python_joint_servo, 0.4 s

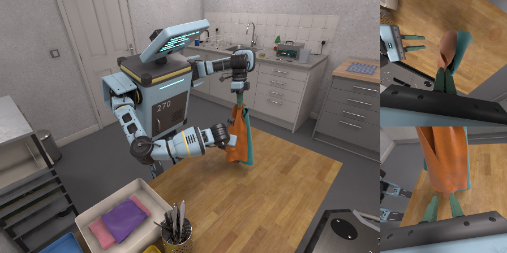R joints 81 21 -66 82 104 -76 -57, 471 25 1027, -26 66 -71, 94 35 -1, 27. L joints 117 40 -82 109 98 -93 -96, 450 149 1177, 18 -10 -98, -23 96 -14, 2. Torso joints 494. Base. Camera 930 -661 1651, -61 58 -54, 71 70 -4
right.servo_j([1.414, 0.359, -1.154, 1.431, 1.816, -1.330, -0.987])
right.gripper.move(0.027)
left.servo_j([2.048, 0.698, -1.429, 1.900, 1.707, -1.631, -1.673])
left.gripper.move(0.002)
torso.move(0.494)
base.move(0.000, 0.000, 0.000)

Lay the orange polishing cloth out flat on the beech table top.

right.servo_j([1.399, 0.302, -1.139, 1.291, 1.899, -1.405, -1.028])
left.servo_j([2.036, 0.702, -1.414, 1.907, 1.701, -1.638, -1.842])
left.gripper.move(0.000)
